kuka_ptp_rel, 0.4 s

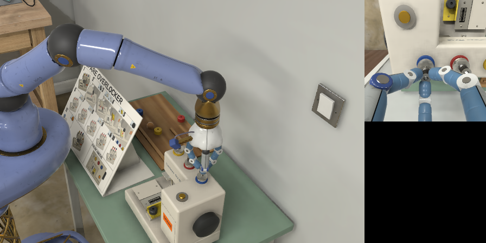R joints 78 45 31 71 -22 70 -93, 343 -489 260, 1 0 -100, 69 72 1, 10, tips 0 -13 146, 12 7 146, -11 6 146. Torso joints 571. Base. Camera -288 -1024 1037, 57 56 -61, 72 -69 4

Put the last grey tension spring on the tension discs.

PTP_REL {A1 0.00, A2 0.40, A3 -0.32, A4 0.87, A5 -0.14, A6 -1.27, A7 0.12}
GRIP(0.0)
SET_thumb({thumb_x 0.0, thumb_y -2.7, thumb_z 1.7})
SET_index({index_x 3.7, index_y 2.7, index_z 2.0})
SET_middle({middle_x -3.3, middle_y 2.4, middle_z 1.6})
SET_torso({t1 1.0})
